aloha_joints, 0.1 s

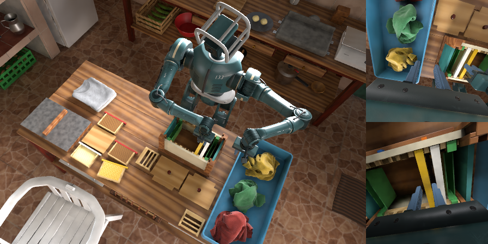R joints 82 -6 -85 85 -98 95 -90, 375 120 174, 0 0 -100, 1 100 0, 26. L joints 123 68 -108 110 -75 98 39, 402 335 303, 0 0 -100, -1 -100 0, 36. Torso joints 424. Base. Camera 1020 252 1548, -45 -18 -88, -47 88 6
[2.147, 1.195, -1.893, 1.911, -1.304, 1.713, 0.689, 0.32, 1.438, -0.097, -1.487, 1.481, -1.713, 1.654, -1.566, 0.24, 0.424, 0.000, 0.000, 0.000]

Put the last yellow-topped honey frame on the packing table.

[2.147, 1.195, -1.893, 1.911, -1.304, 1.713, 0.689, 0.32, 1.429, -0.096, -1.497, 1.481, -1.722, 1.644, -1.567, 0.24, 0.424, 0.000, 0.000, 0.000]
